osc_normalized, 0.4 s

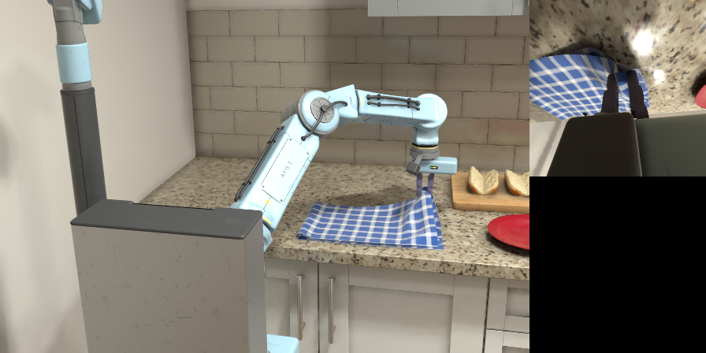R 604 -322 978, -1 2 -100, 0 -100 -2, 12. Base. Camera -974 -385 1541, 91 27 -32, 27 -96 -3

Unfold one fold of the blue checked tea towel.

[-0.003, -0.014, -0.057, 0.000, 0.000, 0.000, 0.90, 0.000, 0.000, 0.000]
